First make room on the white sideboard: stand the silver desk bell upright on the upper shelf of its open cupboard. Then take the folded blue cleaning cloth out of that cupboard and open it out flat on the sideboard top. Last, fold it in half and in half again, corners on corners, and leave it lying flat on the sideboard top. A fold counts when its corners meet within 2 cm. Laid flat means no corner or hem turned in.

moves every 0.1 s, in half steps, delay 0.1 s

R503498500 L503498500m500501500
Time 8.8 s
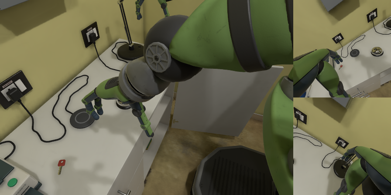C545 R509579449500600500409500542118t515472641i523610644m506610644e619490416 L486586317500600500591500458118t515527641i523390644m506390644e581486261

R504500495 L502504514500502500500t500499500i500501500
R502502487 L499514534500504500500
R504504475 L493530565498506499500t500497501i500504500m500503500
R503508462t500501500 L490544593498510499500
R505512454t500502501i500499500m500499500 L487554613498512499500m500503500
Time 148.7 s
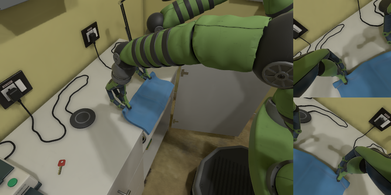C545 R499634419528595487414531540000t515530646i524543644m506545644e596538419 L479634373528595487587469460001t514471646i524455644m506454644e549535309

R429516534494500488500 L427516533492500487500
R433514532494500488500 L431514531494500488500
R442512526494500491500 L441512528496500489500
R461508518496500492500 L460508517
hold
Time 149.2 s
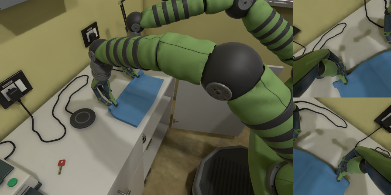C545 R487637425536592483417540539000t515530646i524543644m506545644e581556421 L466636379536592484584460462001t514471646i524455644m506454644e537552319

R495500504
hold
hold
hold
hold
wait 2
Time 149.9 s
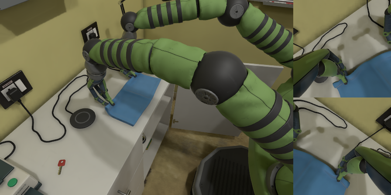C545 R483638427538591482418542538000t515530646i524543644m506545644e578561421 L462637381538591483583458462001t514471646i524455644m506454644e535556321

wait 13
Rt502533496i494482490m499491495 Lt503468495i494517490m500510494
Rt501517499i497495495m500501497 Lt502483499i497505495m500500497
Rt501497501i500512499m500513500 Lt501503501i499489499m500488500
Rt502488500i502518499m500515499 Lt501511501i500483500m500485500
Rt502484500i500517500m500514500 Lt501516500i499485500m500486500
Rt500490500i500509501m500507501 Lt500510499i499491500m500493500
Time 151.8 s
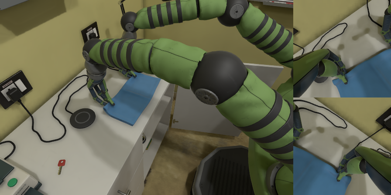C545 R483638427538591482418542538014t515527647i523555643m506557643e578561421 L462637381538591483583458462015t515473647i524444643m506443644e535556321

Rt500497500i500502501m500502501 Lt500503499i499498500m500498500
Ri500499500 Lm500501500
R502492501t500499500i500501500m500501500 L503488500t500503500i500498500m500498500
R502478501 L500468500500502500500
R506462502500500503500t500496500i500504500m500504500 L503448500502508501500t500505500i500496500m500496500
R515446504502500504500 L508438499505518506500
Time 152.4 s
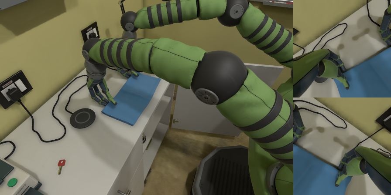C545 R483637427539591482418542538033t515517647i523565644m506565644e578561421 L462636381538591483583458462035t515484647i523434644m506434644e535556321

R532442507504500508500 L516440495510528510500
R557446511506500512500e571414522 L524452491513536512500
R580452513508500516500 L528462489515542514500
R598458514510500520500 L531470489516544515500
R606464515510500523500 L531472489516546515500
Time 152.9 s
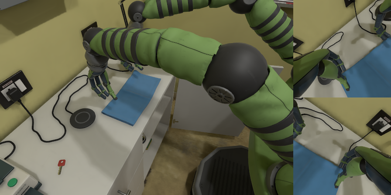C545 R490627428533593485416536539039t515514647i523568644m506568644e588548423 L464626380529594482576466445040t515487647i523432644m506432644e538548314

R610466513510500523500 L531474486516544515500
R610468513510498523500 L531474486516544515500
R610468513509498522500 L531474486516544515500
R606470515509500522500 L531474486516544515500
R598472514508500519500 L531474486516544515500
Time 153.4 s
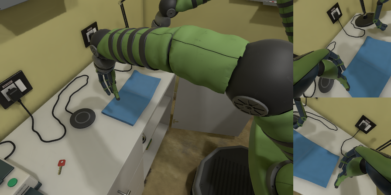C545 R509621432518598492411520541039t515514647i523568644m506568644e613528425 L469621378514598486558480421040t515487647i523432644m506432644e542540301

R584476511508500516500 L528476486515540514500
R565480507506500512500 L523480490512534511500
R546486505504500508500 L516486492510524507500
L511492496505514504500
hold
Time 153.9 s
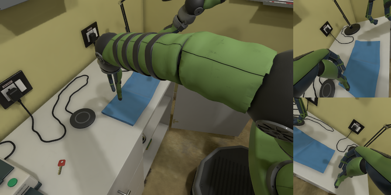C545 R524617434507600497409508542039t515514647i523568644m506568644e632519424 L473618376503600493537492408040t515487647i523432644m506432644e543537290

R506498499
hold
hold
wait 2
L507504508500510500500i500499500m500499500
L514510518500520500500t500502500i500498500m500498500
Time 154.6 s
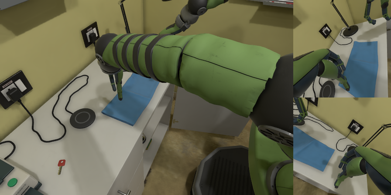C545 R526616434507600497409507542039t515514647i523568644m506568644e633519424 L474617376502600493535493407041t515487647i523432644m506432644e543537288

L523518530500534500500
L527524538500542500500t500502500i500498500m500498500
L530528543500548500500
L532530547500552500500t500502500i500498500m500498500
L534530548500554500500
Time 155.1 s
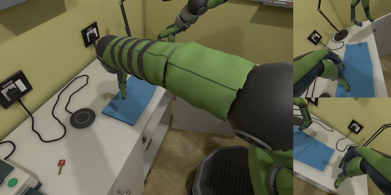C545 R526616434507600497409507542039t515514647i523568644m506568644e633519424 L478622382500600493511493401046t515489646i523429644m506429644e539541290

L534528548501554498500t500503500i500498500m500498500
L534528548501552498500i500498500m500498500
L534530548501552498500t500502499i500498500m500498500
L532536544500548500500
L528544539500542500500
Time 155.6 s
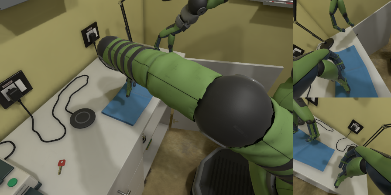C545 R526616434507600497409507542039t515514647i523568644m506568644e633519424 L484627391499600493478493403052t515493646i523426644m506426644e531551296

L521548526500530500500
L512550514
L506548505
L502544501
L501532498
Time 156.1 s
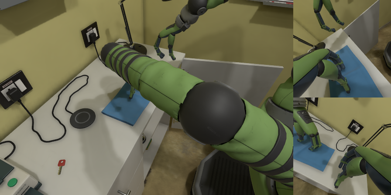C545 R526616434507600497409507542039t515514647i523568644m506568644e633519424 L487637396497600494460493409052t515492646i523425644m506425644e527558302

hold
L501506498
Lt500497500i500503500m500503500
Lt500495500i500505500m500505500
Lt500495500
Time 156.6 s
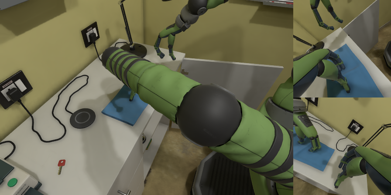C545 R526616434507600497409507542039t515514647i523568644m506568644e633519424 L487640396497600494459494409050t515492646i523426644m506426643e526560302

Lt500495500i500505500m500504500
Lt500495500i500504500m500504500
Lt500495500i500504500m500504500
Lt500495500i500504500m500504500
Lt500495500i500504501m500504501
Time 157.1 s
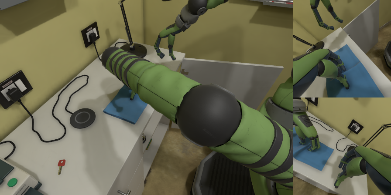C545 R526616434507600497409507542039t515514647i523568644m506568644e633519424 L487640396497600494459493409034t515483647i523434643m506434643e526560302

Lt500495500i500504501m500504501
Lt500495500i500505500m500504500
Lt500495500i500506500m500505500
Lt500495500i500506500m500505500
Lt500495500i500505500m500504500
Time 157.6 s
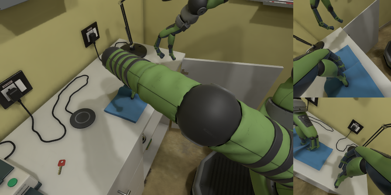C545 R526616434507600497409507542039t515514647i523568644m506568644e633519424 L487640396497600494459493409022t515477647i523441644m506441643e526560302

Lt500495500i500506500m500505500
Lt500495500i500505500
Lt500495500i500506500m500504501
Lt501500500i500506499m500505500
Li500506499m500505500
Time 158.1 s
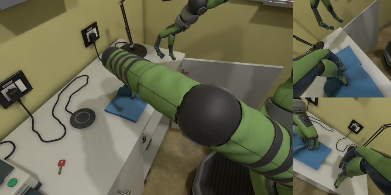C545 R526616434507600497409507542039t515514647i523568644m506568644e633519424 L487640396497600494460493409012t514475646i524449644m506447644e526560302

Li499501500m500506500
Lm500506500
Lt500499500m500506499
Li500502499m500502499
Lt501486500i498509496m499505497
L502504497500500500500t502473498i497515492m499508495
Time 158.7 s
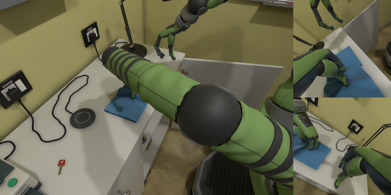C545 R526616434507600497409507542039t515514647i523568644m506568644e633519424 L487640397497600494459493409010t515477647i523451644m507453644e526560302

Lt502463496i495519490m499511494
L501502498
Lt504465496i498519490
Lm500511494
hold
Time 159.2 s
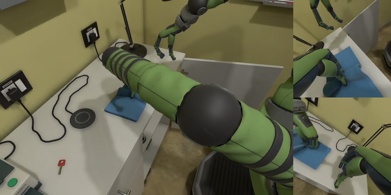C545 R526616434507600497409507542039t515514647i523568644m506568644e633519424 L487640396497600494459493409005t512474646i520454643m505454644e526560302

Lt503463495i491514493m500512494
hold
Li492516492
Li494518490
Li496520489
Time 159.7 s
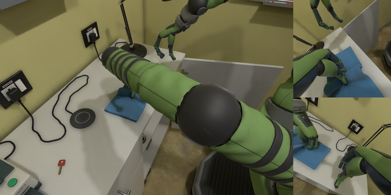C545 R526616434507600497409507542039t515514647i523568644m506568644e633519424 L487640396497600494459493409003t513473646i521455643m507454643e526560302

hold
Li494519490
Li493518490m498513494
L502494497
L502480497t503463495
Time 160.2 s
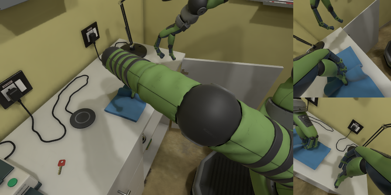C545 R526616434507600497409507542039t515514647i523568644m506568644e633519424 L487640396497600494459493409003t514473646i525456643m507455644e526560302

L502462497501500498500
L501446498503500500500e504490491
L503436500504500498500
L501434498
L501438498504500498500
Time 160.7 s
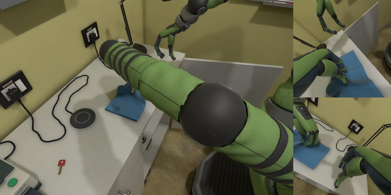C545 R526616434507600497409507542039t515514647i523568644m506568644e633519424 L487632396498600495459495409003t514473646i525456643m507455644e527558300

L501444498
L503456500
hold
hold
hold
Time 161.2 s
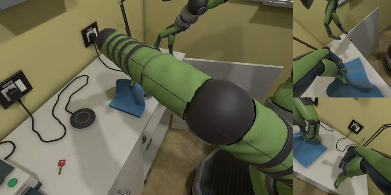C545 R526616434507600497409507542039t515514647i523568644m506568644e633519424 L487623396498600497459496409003t514473646i525456643m507455644e529555300

hold
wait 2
L501476498
L501452498503500500500
L501430498
L502418497
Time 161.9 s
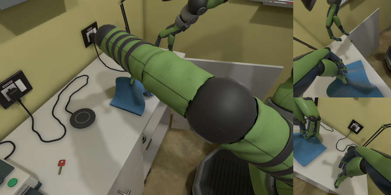C545 R526616434507600497409507542039t515514647i523568644m506568644e633519424 L487619396499600497459497409003t514473646i525456643m507455644e529555300

L501414498503502500500
L504412498503500500500
L505410496504498498500
L509412494502492497500
L519432492501480498500
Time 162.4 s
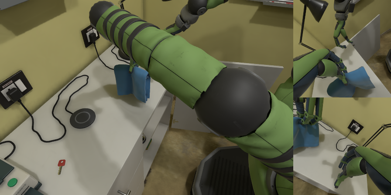C545 R526616434507600497409507542039t515514647i523568644m506568644e633519424 L487603396499600500460499408003t514473646i525456643m507454644e532551300

L530456487500468500500
L536478485500458500500
L542488481500452500500
L543496480500450500500
L543498480502450501500
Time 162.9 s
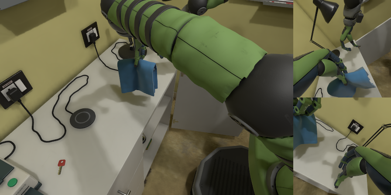C545 R526616434507600497409507542039t515514647i523568644m506568644e633519424 L493596394500600499483499402003t513473646i525457643m507454644e539541294

L543498480502450501500
L543498480503450500500
L545498481501450498500m498514493
L545498481500450500500
L543498483500450500500
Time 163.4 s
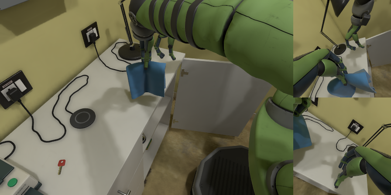C545 R526616434507600497409507542039t515514647i523568644m506568644e633519424 L501596390500600500517500401002t511473646i525457643m506454645e553529286

L543498483500450500500
L543498480500450500500
L545496481500450500500
L545496481500450500500
L545496481500450500500
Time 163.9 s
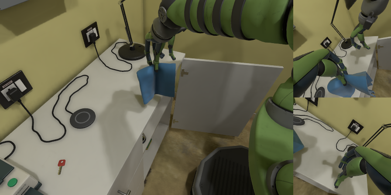C545 R526616434507600497409507542039t515514647i523568644m506568644e633519424 L509596387500600500549500413002t510472646i524458643m505453645e566520284

L543498483500450500500t507464495
L543498483499448502500
L545502481499448502500
L545506481499448502500
L544516478502452501500
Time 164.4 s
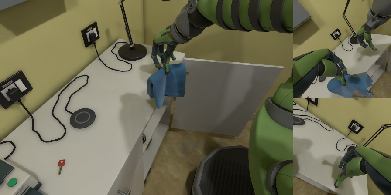C545 R526616434507600497409507542039t515514647i523568644m506568644e633519424 L518596383500600500575500434001t509472646i524459642m505453645e577516283

L543528480502458501500
L540536480500464500500t508464495
L535536484500472500500m500516492
L524526491500482500500i493516491
hold
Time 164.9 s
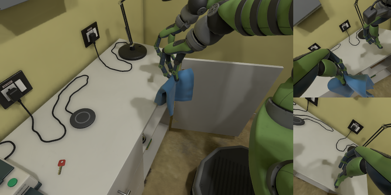C545 R526616434507600497409507542039t515514647i523568644m506568644e633519424 L525602380500600500590500456001t508472646i524459642m506452646e582514283

Lt509464495
L502500497
hold
hold
hold
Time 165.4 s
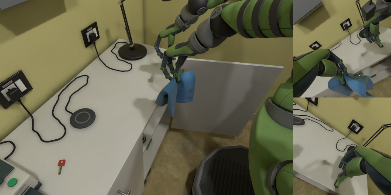C545 R526616434507600497409507542039t515514647i523568644m506568644e633519424 L526603379500600500591500458001t508472646i525460642m506453646e582514283

hold
hold
hold
hold
hold
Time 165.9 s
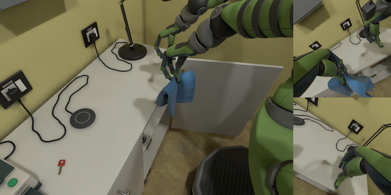C545 R526616434507600497409507542039t515514647i523568644m506568644e633519424 L526603379500600500591500458001t508472646i525460642m506453646e582514283

hold
hold
hold
hold
hold
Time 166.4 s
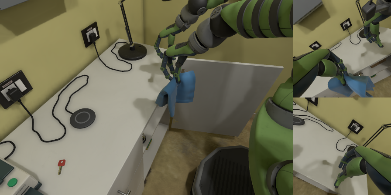C545 R526616434507600497409507542039t515514647i523568644m506568644e633519424 L526603379500600500591500458001t508472646i525460642m506453646e582514283

hold
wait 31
L511504496500490500500
L522514491500480500500
L531528486500472500500
L534542485500468500500
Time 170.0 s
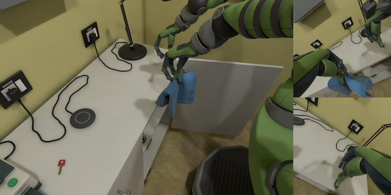C545 R526616434507600497409507542039t515514647i523568644m506568644e633519424 L527604379500600500592500461001t508472646i525460642m506452646e583514283

L527560488500472500500
L515572494500480500500m499517491
L500580500498486499500
L485580506498492496500
L466568515498498493500
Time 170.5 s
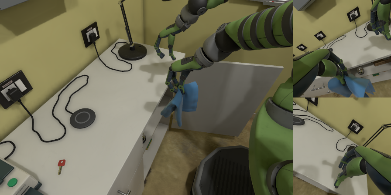C545 R526616434507600497409507542039t515514647i523568644m506568644e633519424 L531617377500600500598500478000t507471646i524460642m505452646e582514289

L449554521496506489500
L435536529495510486500
L427526530496512485500
L425518533496514485500
L425516533496514485500
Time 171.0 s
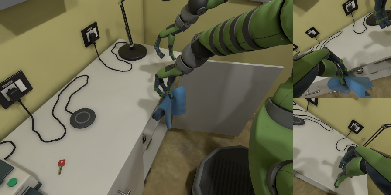C545 R526616435507600497409507542039t515514647i523568644m506568644e633519424 L521627382508600497596491474000t507472646i524460642m505453646e574518299

L425514533496514485500
L425514533496512485500
L426512532496512485500
L427512533496510485500
L429512531496508485500
